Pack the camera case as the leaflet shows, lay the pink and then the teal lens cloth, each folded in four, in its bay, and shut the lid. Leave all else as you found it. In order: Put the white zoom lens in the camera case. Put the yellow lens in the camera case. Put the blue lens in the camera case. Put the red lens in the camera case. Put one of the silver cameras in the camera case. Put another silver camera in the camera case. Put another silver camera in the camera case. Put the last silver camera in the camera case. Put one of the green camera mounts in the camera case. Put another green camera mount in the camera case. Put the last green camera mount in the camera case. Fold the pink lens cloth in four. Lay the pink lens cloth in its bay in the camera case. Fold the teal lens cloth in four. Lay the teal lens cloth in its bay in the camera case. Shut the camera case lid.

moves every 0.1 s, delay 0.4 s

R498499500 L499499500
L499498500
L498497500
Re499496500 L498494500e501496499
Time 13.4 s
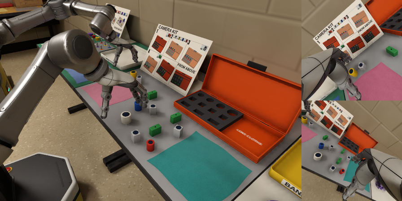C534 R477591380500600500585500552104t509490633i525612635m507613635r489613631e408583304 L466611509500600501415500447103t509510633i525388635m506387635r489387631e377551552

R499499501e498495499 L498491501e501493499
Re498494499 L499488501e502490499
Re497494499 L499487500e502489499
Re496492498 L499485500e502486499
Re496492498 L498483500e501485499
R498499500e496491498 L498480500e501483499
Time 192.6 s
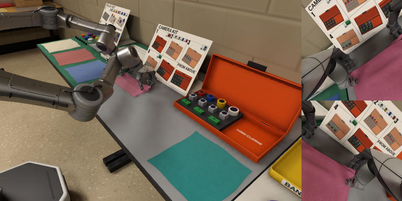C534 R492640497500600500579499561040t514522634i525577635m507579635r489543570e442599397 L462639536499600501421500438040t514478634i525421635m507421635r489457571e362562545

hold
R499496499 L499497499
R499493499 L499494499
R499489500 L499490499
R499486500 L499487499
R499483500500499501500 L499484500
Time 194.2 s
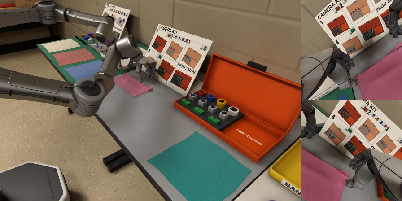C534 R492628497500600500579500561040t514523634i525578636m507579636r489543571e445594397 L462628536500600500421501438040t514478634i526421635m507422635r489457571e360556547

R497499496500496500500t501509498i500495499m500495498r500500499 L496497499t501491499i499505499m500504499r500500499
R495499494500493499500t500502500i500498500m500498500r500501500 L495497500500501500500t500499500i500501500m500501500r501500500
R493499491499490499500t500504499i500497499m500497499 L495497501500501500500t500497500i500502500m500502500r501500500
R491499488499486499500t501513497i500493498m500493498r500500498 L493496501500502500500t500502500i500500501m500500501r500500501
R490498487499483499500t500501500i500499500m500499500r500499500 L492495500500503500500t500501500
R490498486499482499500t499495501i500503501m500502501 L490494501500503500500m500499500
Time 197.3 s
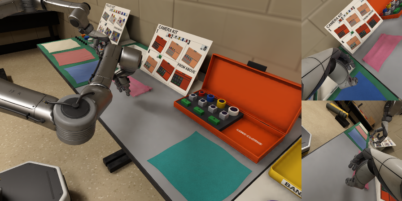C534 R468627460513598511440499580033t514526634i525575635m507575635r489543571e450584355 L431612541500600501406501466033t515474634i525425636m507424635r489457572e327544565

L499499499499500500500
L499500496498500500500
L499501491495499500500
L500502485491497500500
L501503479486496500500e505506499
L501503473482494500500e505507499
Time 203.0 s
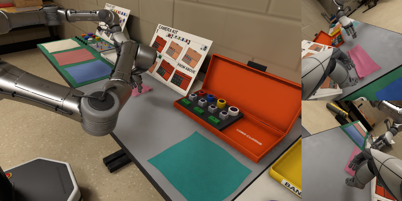C534 R483628470513599511439499579033t514526634i525575635m507575635r489543571e464584364 L458619541500600500438500579033t515474634i525425636m507424635r489457572e357564567

hold
hold
hold
hold
hold
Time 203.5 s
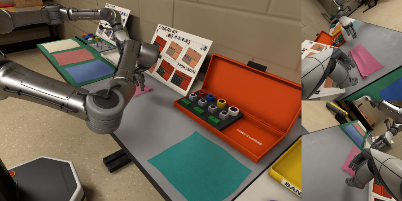C534 R484626470513598511439499579033t514526634i525575635m507575635r489543571e467584366 L459617542501600501438500579033t515474634i525425636m507424635r489457572e359564569

hold
hold
R496500504t500497500i500503500m500503500 L501501497t499503501i500497500m500498500
R492500508 L504502493m500497500
R487501515 L507505488t500502500
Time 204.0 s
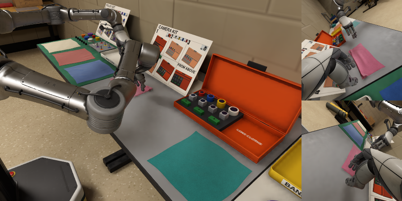C534 R484627471513598511439499579033t514526634i525575635m507575635r489543571e467584366 L459617542501600500438500579033t515474634i525425636m507424635r489457572e359564569

R483503521499500500500 L511508484
R481504525499500501500 L514511479
R481503527 L516512477
R480503528 L516512476
R479503528500500500500 L517511477
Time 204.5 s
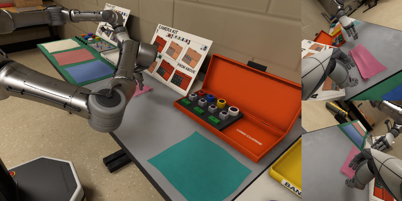C534 R480628477513599510439500579039t514523634i525578635m507578635r489543571e467586371 L463620538500600500439500579039t514477634i525422636m507421636r489457572e363565567

R479503527 L517511477e521506483
R479504527500500501500 L516512477e522507482
R481506526499500501500 L515514477e519509482
R483509525498500502500 L513517479500500499500e516511483
R488513521498500503500 L507518484
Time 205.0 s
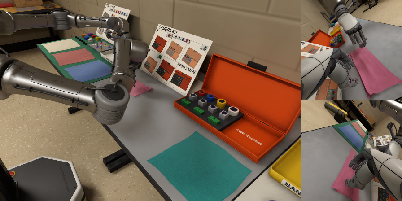C534 R470630491512599509439500579039t514523634i525578635m507578635r489543571e467589383 L472627526500600500438500579039t514477634i525422636m507421636r489457572e373569559

R492517517498500503500 L502519489
R496515510 L500515494
R498510503 L499510498
R499505499 L499504500
hold
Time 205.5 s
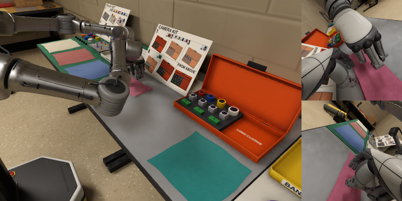C534 R463635502508600506439500579039t514523634i525578635m507578635r489543571e465591395 L478635517500600500439500579039t514477634i525422636m507421636r489457572e379573553

hold
hold
R500501500 L499501499
R500504500 L499504499
R499506500 L499506499
R499506500 L498506500
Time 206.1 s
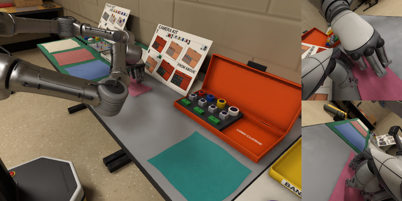C534 R462640504507600506439500579039t514523634i525578635m507578635r489543571e464594397 L478639516501600500439500579039t514477634i525422636m507421636r489457572e380576552

R500505500 L498505499
R500504499 L498504499i500500499
hold
Ri501501501 L499504500
Li501499500
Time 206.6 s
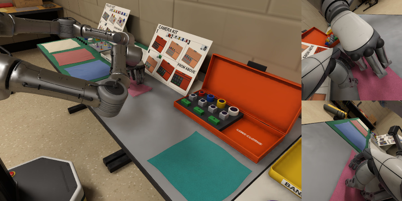C534 R462642504507600506439500579039t514523634i525578635m507578635r489543571e463595398 L478641516501600500439501579039t514477634i525422636m507421635r489457572e380578552

R500503499 L499503500
R500503499 Lm501500500
Ri501502500 Lt500501500
hold
Li500499501
R500502499i501502501
Lt500500501
Ri500502501 L498503500m499499501
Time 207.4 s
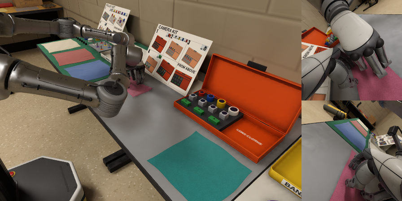C534 R463642504507600506439499580039t514523634i526578635m507578635r489543571e463595398 L478642516501600500438501579039t514477634i526422635m507422635r489457572e380578551

Rt501503500i500498500m500497500 Lt500498500i500504500m499503500
Rt501505500i500495500m500496500 Lt501494500i500506500m500505500
Rm500496500 Li500506500m500505500
Rt501504500i500495500m500496500 L498502500i500506500m500504500
R500503499t501504500i500495500m500496500 Lt501495500i500506500m500505500
Rt501504500i500495500m500496500 Lt501495500i500506500
Rt501504500i500495500m500496500 L499503499t501495500i500506500m500505500
Rt501504500i500495500m500496500 Lt501495499i500507499m500505500
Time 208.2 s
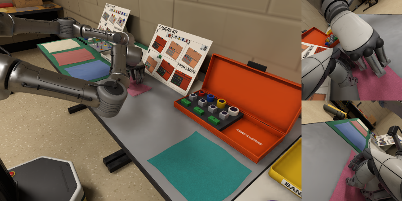C534 R462642505507600506439499579031t515527634i526575635m507574635r489543571e463595398 L478641516501600500439500579030t515473634i526427636m507427635r489457572e380578551

R500502499t501504500i500495500m500496500 Lt501494499i500507499m500505500
Rt501504500i500495500m500495500 Lt501495500i499506500m500505500
R500503499t501504500i500495500m500495500 Li499505500m500505500
Rt501504500i500495500m500495500 Lt501496500i499506500m500505500
Rt501504500i500495500m500495500 Lt501495500i500507499m500505500
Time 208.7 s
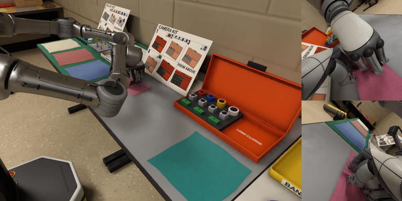C534 R462642505507600506439499579019t516533634i526568635m507568635r489543571e463595398 L478641516501600500439500579016t515468634i526436636m507434635r489457572e380578551

Rt501505500i500495500m500495500 Lt501495500i500507499m500505500
Rt501505500i500496500m500495500 Lt501495500i500506499m500505500
Rt501505500i500495500m500495500 Lt500499500m500506500
Rt501506500i500495500m500495500 L498503500m500506499
Rt501507499i500495499m500494499 Lt501489497i498505498m499505497r500500499
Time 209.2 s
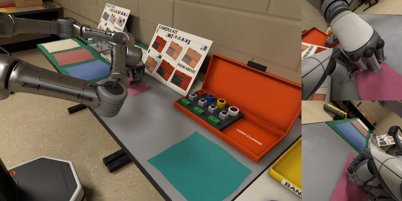C534 R462642505507600506439499579005t516538635i525559635m507559635r489543571e463595398 L478641516501600500439500579003t516463635i526444636m507442636r489457572e380578551

R500503498t501511497i499496499m499495498 Lt503473490i496512495m499511493r500500497
Rt503527489i496488495m498487493r500501498 Lt505460481i493518492m498517489
R501500499t505540480i494481491m498481488r500500497 L499500500t506458478i492520490m497519488r500500497
R501497499t506544476i494478489m499479487r500500497 L499497500t506458478r500500497
R500493499t506543477i494479490r500500497 L498493500t506458478r500500497
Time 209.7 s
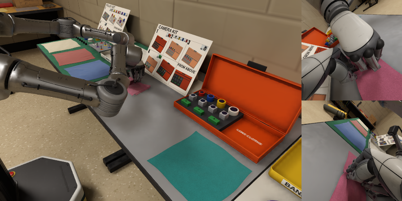C534 R462642505507600506439500579000t517540636i526555636m507556637r489543571e463595398 L478641516501600500439501579000t516462635i527446636m507445636r489457571e380578551

R499490499t506542477r500500497 L498489499t506458478i492520490m498518489r500500497
R499487500t506541477m499484490r500500497 L499486499t506458478r500499497
R499486500t506540478r500501497 L499485500t505462480i491523489m499509495r500499497
R499486500t505539478r500501497 L499486500t505463480i491525488m499506496r500499497
R498489499t505538479r500501497 L499489500t505464480
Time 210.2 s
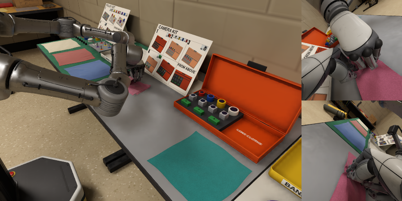C534 R463640504507600506439500579000t517543635i526554636m506551634r489543567e464594398 L478640516501600500439500579000t517457634i528445636m506453631r489457566e380577552

R499491499t505538479 L499491500t505464480m499506496r500499498
R499493499t505538478r500501498 L499493500t505464480
Rt505538478 Lt505464480r500498499
Rt505538478r500502499 Lt505464480
Rt505538478 Lt505464480
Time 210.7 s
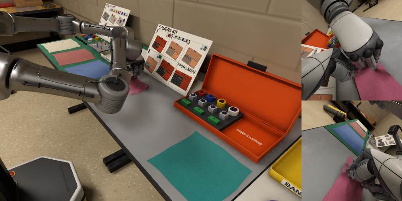C534 R463634504507600506439500579000t518546634i527555636m506550634r489545562e465591398 L478633516501600500439500579000t518454633i528443637m505458629r489455562e379574553

Rt505538478 Lt505464480
Rt505538478 Lt505464480
Rt505538478 L498498499t505464480
R499496499t505538478 L499496500t505464480
R499493499t505538478 L499493500t505464480
R499489499t505538478 L499489500t505464480
R499487499t505538478 L499486500t505464480
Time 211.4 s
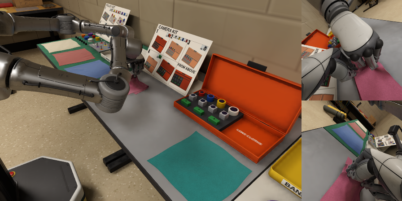C534 R463633504507600506439500579000t518546634i527555636m506550633r489547560e465590398 L478632516501600500439500579000t518454633i528443637m505458629r489453560e379573553

R499485500t505538478 L499484500t505464480
R500484500t505538478 L499484500t505464480
R499484500t505538478 L499485501t505464480
R499487500t505538478 L499487500t505464480
R498490499t505538478 L499490499t505464480e504494498
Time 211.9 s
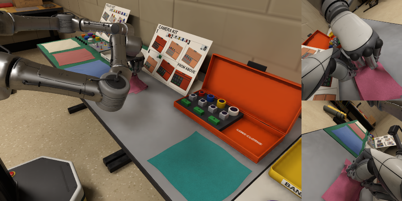C534 R463628504507600506439500579000t518546634i527555636m506550633r489547560e466588398 L478628516501600500438500579000t518454633i528443637m505458629r489453560e379570554

R498493499t505538478 L499493499t505464480e504494498
Rt505538478 L498496499t505464480
R499498500t505538478 Lt505464480
Rt505538478 L499499500t505464480
Rt505538478 Lt505464480
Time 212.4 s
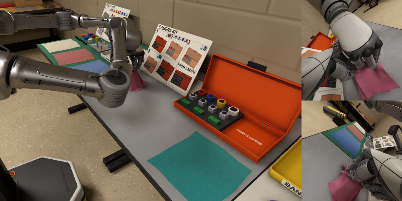C534 R463622504507600506439500579000t518546634i527555636m506550633r489547560e467585398 L478622516501600500439500579000t518454633i528443637m505458629r489453560e379567555

Rt505538478 Lt505464480
Rt505538478 Lt505464480
Rt505538478 Lt505464480
Rt505538478 L499498500t505464480
R499496499t505538478 L499496500t505464480
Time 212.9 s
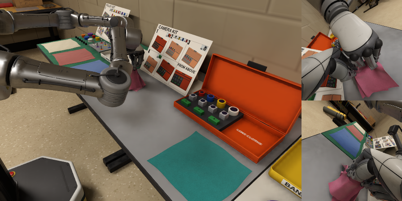C534 R463621504507600506439500579000t518546634i527555636m506550633r489547560e467585398 L478621516501600500439500579000t518454633i528443637m505458629r489453560e379566555

R499493499t505538478 L499493500t505464480
R499491499t505538478 L499490500t505464480
R498489499t505538478 L499488500t505464480
R499486499t505538478 L499486500t505464480
R499484499t505538478 L499484500t505464480
R499483500t505538478 L499483500t505464480
R499483500t505538478 L499483499t505464480
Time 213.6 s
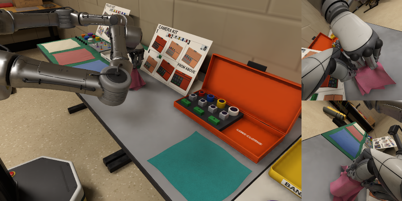C534 R463619504507600506439500579000t518546634i527555636m506550633r489547560e467584399 L478618516501600500438500579000t518454633i528443637m505458629r489453560e379565555

R499483500t505538478 L499483499t505464480
R499484499t505538478 L499484499t505464480
R499486499t505538478 L499486500t505464480
R499488499t505538478 L499489500t505464480
R499491500t505538478 L499491500t505464480
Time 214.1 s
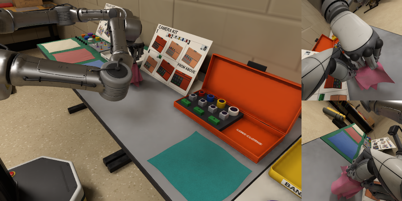C534 R463611505507600506439500579000t518546634i527555636m506550633r489547560e469580399 L478610516501600500439500579000t518454633i528443637m505458629r489453560e379562556

R499494499t505538478 L499493500t505464480
R499497499t505538478 Lt505464480
Rt505538478 Lt505464480
Rt505538478 Lt505464480
Rt505538478 Lt505464480
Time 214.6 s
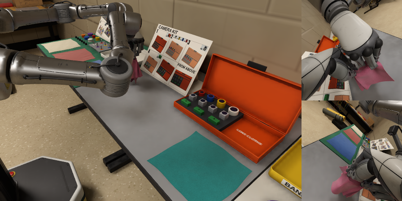C534 R463605504507600506439500579000t518546634i527555636m506550633r489547560e469576400 L478604516501600500438500579000t518454633i528442637m505458629r489453560e379558556

Rt505538478 Lt505464480
Rt505538478 Lt505464480
Rt505538478 Lt505464480
Rt505538478 Lt505464480
Rt505538478 Lt505464480
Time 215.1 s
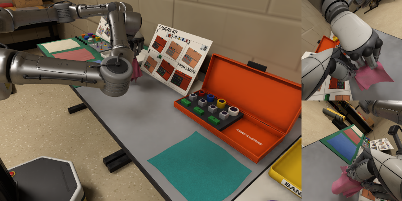C534 R463604504507600506439500579000t518546634i527555636m506550633r489547560e469576400 L478604516501600500438500579000t518454633i528442637m505458629r489453560e379558556

Rt505538478 Lt505464480
Rt505538478 Lt505464480
Rt505538478 Lt505464480
Rt505538478 Lt505464480
Rt505538478 Lt505464480
Rt505538478 Lt505464480
R499499500502500498500t505538478 L499498499501500498500t505464480
R499500500503500497500t505538478 L499497499503500496500t505464480
R500500500504500496500t505538478 L499497500504500495500t505464480
R500501500504500495500t505538478 L500496500504500495500t505464480e498495502
R500501499504500494500t505538478 L500496500504500494500t505464480
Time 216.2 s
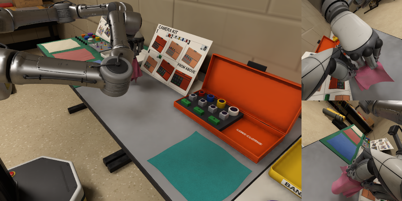C534 R463604504507600506439500579000t518546634i527555636m506550633r489547560e469576400 L478604516501600500439500579000t518454633i528442637m505458629r489453560e379558556

R501501500505500493500t505538478 L500495499505500493500t505464480
R501501500505500493500t505538478 L499496499505500493500t505464480
R501501500506500493500t505538478 L499496500505500493500t505464480
R501501500506500493500t505538478 L499496500506501493500t505464480
R501501501506500492500t505538478 L499495499506501492500t505464480
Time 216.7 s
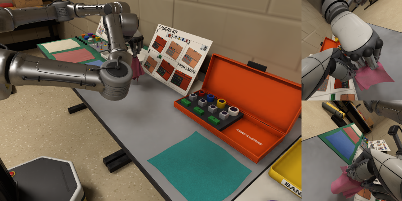C534 R464605505516598513439500579000t518546634i527555636m506550633r489547560e469578397 L479602517511599507439501579000t518454633i528442637m505458629r489453560e377556558

R500502501506500492500t505537479 L500495499506500492500t505464480
R501503500506500492500t505537479 L499496499506500492500t505464480
R501503501506500492500t505537479 L500496500506500492500t505464480
R502503501506500492500t505537479 L500496500506500492500t505464480
R502503502506500492500t505537479 L500497501506500492500t505464480
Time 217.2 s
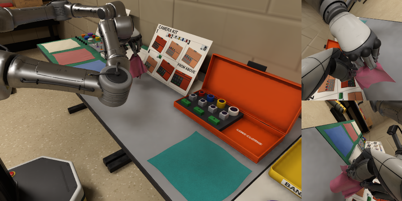C534 R465606506529593523439500579000t518547634i527555636m506550634r489547560e469581393 L479600517524596517439501579000t518454633i528442637m505458629r489453560e373556561

R502502502506500492500t505537479 L500497500506500492500t505464480
R502502502506500493500t505536479 L499497500505500493500t505464480
R502502501506500493500t505536479 L499496500505500493500t505464480m499506496
R502502501505500493500t505536479 L500497500505500493500t505465480
R502501502505500493500t505536479 L500497499505500493500t505465480
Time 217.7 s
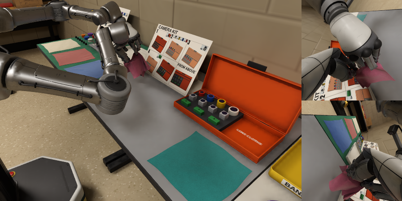C534 R467608508542585532439500579000t518547634i527556636m506550634r489547560e468586390 L481599518537589527439501579000t518453633i528442637m505458629r489453560e370557563

R501500502505500494500t505536479 L500497500505500494500t505465479
R501501501504500495500t505536479 L500497500504500495500t505465480
R501501501503500495500t505536479 L500497499503500495500t505465480
R501501501503500496500t505536479 L500497499503500496500t504465480
Rt505536479 Lt504465480e500498500
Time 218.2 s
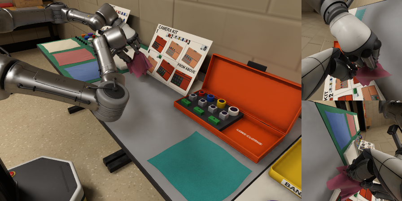C534 R469608509551576540439499579000t518548633i527556636m506551634r489547560e466591387 L481597518547581535439501579000t518453633i528442637m505461628r489453560e368560564

Rt505536479 L499499500t504465480
Rt505536479 Lt504465480
Rt505536479 Lt504465480
Rt505536479 Lt504465480
Rt505536479 Lt504465480
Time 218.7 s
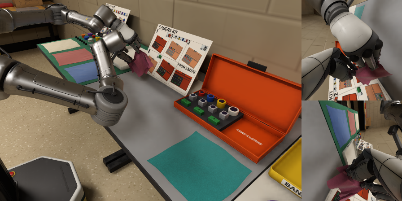C534 R470609510556571544439500579000t518548633i527556636m505550633r489547560e464595386 L482596518552576539439501579000t518452633i528442637m505461627r489453560e368562564

Rt505536479 Lt504465480
Rt505536479 Lt504465480
Rt505536479 Lt504465480
Rt505536479 Lt504465480
Rt505536479 Lt504465480
Rt505536479 Lt504465480
Rt505536479 Lt504465480
Rt505536479 Lt504465480
Rt505536479 Lt504465480
Rt505536479 Lt504465480
Rt505536479 Lt504465480
Rt505536479 Lt504465480
Rt505536479 Lt504465480
Rt505536479 Lt504465480
Rt505536479 Lt504465480
Rt503530484i494484493m500490493r500499501 Lt504465480
Rt499507495i498499498m501507499r500498505 Lt504465480
Rt496480501i500518499m501522501r500497508 Lt504465480
Rt495472502i501520500m501528503r500499506 Lt504465480
Rt495470502i499519499m501526503r500499506 Lt504465480
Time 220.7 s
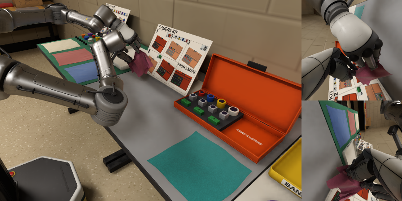C534 R470609510556571544439500579000t518548633i527556636m505550633r489547560e464595386 L482596518552576539439501579000t518452633i528442637m505461627r489453560e368561565

Rt498486500i500510499m501512501 Lt504465480
Rt500497499m500503500 Lt504465480
Rt500501500 Lt504465480
Rt500501500 Lt504465480
Lt504465480
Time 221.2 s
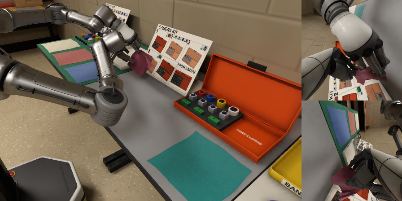C534 R470609510556571544439500579043t514521634i525579636m507581635r489544570e464595386 L482596518552576539439501579000t518452633i528442637m505461627r489453560e368561565

Lt504465480
Lt504465480
Lt504465480
Lt504465480
Lt504465480
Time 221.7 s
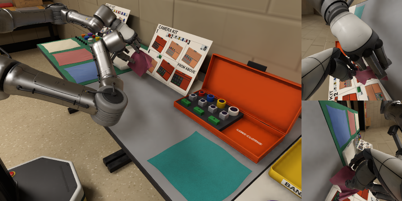C534 R470609510556571544439500579044t514521634i526581635m507581635r489543571e464595386 L482596518552576539439501579000t518452633i528442637m505461627r489453560e368561565

Lt504465480
Lt504465480
Lt504465480
Lt504465480
Lt504465480
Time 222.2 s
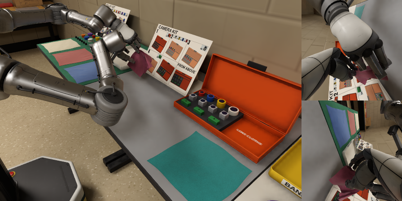C534 R470609510556571544439500579044t514521634i526581635m507581635r489543571e464595386 L482596518552576539439501579000t518452633i528442637m505461627r489453560e368561565

Lt504465480
Lt504465480
Lt504465480
Lt504465480
Rt500498500i500502500m500502500 Lt504465480
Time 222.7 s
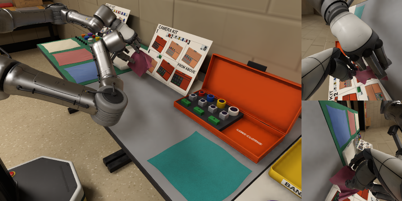C534 R470609510556571544439500579044t514521634i526581635m507581635r489543571e464595386 L482596518552576539439501579000t518452633i528442637m505461627r489453560e368561565

R498499501t499495500i500505500m500505500 Lt504465480
R497499503t499492500i500508500m500508500 Lt504465480
R496499505 Lt504465480
R496499505 Lt504465480
R497500503 Lt504465480
R500501501 Lt504465480
R502504502 Lt504465480
